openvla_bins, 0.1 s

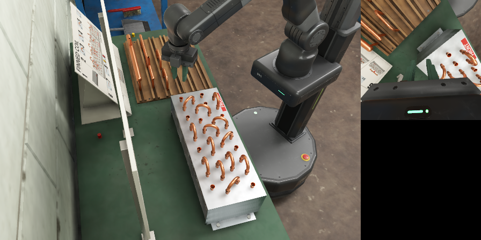R -2 -154 1082, 0 63 77, 93 29 -24, 26. Base. Camera 926, 1 -62 -78

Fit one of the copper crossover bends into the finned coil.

123 121 139 128 119 117 59 128 128 128
